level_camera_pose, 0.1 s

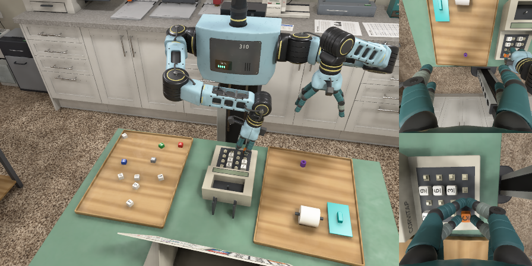R 134 846 878, -24 97 6, 24 0 97, 0, tips 19 -4 130, 19 7 130, -19 16 130, -19 -14 130. L 359 609 806, 0 100 0, -97 0 24, 112, tips 19 66 131, 19 -66 131, -19 -66 131, -19 66 131. Base. Camera 909, -2 66 75, 100 4 0
R534712470476597506524500597000t500500500i500500500m500500500r500500500 L590652451500600500403500524112t500500500i500500500m500500500r500500500 B500500500

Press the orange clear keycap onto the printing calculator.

R533712470t500509497i500486492m500485494r500514494
